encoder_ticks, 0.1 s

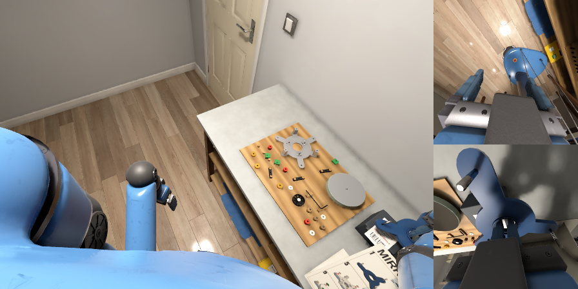R joints 46 38 55 -1 -109 -3, 431 -582 128, -21 20 -96, -69 -73 0, 11. L joints 21 -23 137 0 -114 -21, 265 286 155, 0 0 -100, 0 -100 0, 94. Torso joints 828. Base. Camera 99 20 881, 53 17 -83, 31 -95 0
2571,2477,2669,2039,808,2019,11,2288,1784,3608,2047,753,1807,94,828,0,0,2048

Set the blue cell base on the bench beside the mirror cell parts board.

2570,2474,2684,2038,796,2019,26,2296,1783,3607,2048,755,1800,94,828,6,6,2046
